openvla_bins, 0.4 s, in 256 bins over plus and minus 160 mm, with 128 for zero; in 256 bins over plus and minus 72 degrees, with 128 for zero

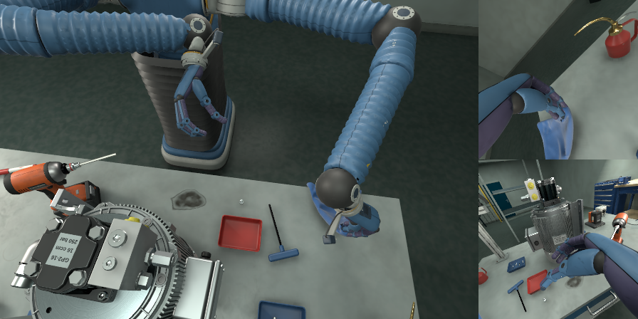R -69 -88 645, 52 82 22, -76 57 -31, 50, tips 15 9 144, 23 74 142, 6 74 142, -10 75 137. L 298 202 707, -2 52 86, -98 -18 9, 0, tips 6 -38 142, 18 -45 143, 7 -50 147, -10 -42 138. Camera 837, 1 -47 -88

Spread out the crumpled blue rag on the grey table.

128 128 128 128 128 128 110 128 128 128 128 128 128 128 128 128 128 128 128 126 67 84 121 127 129 0 128 128 128 128 128 128 128 128 128 128 128 128
